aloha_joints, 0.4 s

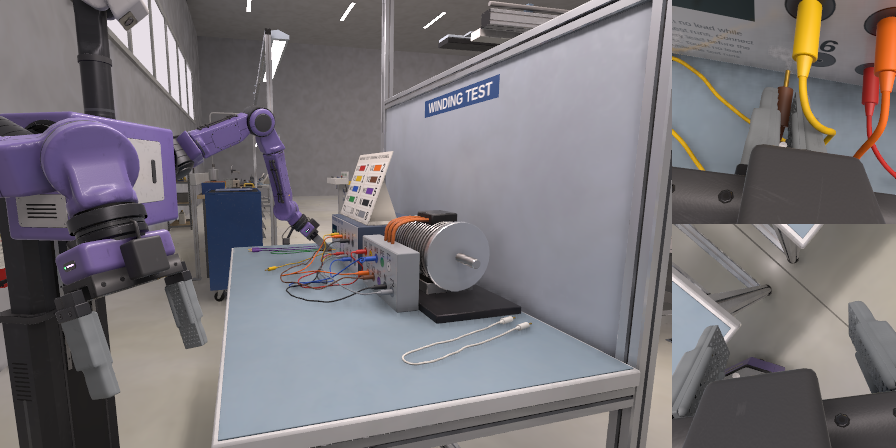R joints 152 99 29 114 -81 -93 65, 472 -475 166, 33 -10 -94, -30 -95 0, 94. L joints 126 29 -34 105 -52 42 19, 468 593 58, 66 27 -71, 37 -93 0, 11. Torso joints 768. Base. Camera 703 -801 351, -14 98 -14, 99 14 -1
[2.202, 0.508, -0.599, 1.825, -0.912, 0.738, 0.330, 0.12, 2.646, 1.728, 0.513, 1.981, -1.417, -1.620, 1.131, 1.00, 0.768, 0.000, 0.000, 0.000]

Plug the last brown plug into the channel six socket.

[2.193, 0.448, -0.569, 1.869, -0.829, 0.749, 0.299, 0.00, 2.646, 1.729, 0.513, 1.982, -1.417, -1.620, 1.132, 1.00, 0.768, 0.000, 0.000, 0.000]
